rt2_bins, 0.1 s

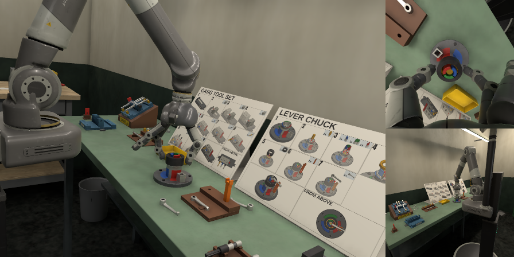R 409 -205 81, -1 0 -100, -52 85 0, 66, tips 0 -46 176, 30 124 157, 0 43 178, -30 125 157. Base. Camera -191 -857 390, 69 68 -24, 72 -69 12

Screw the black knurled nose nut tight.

0 128 128 128 128 128 128 169 128 131 128 128 128 128 128 125 128 128 128 128 128 128 128
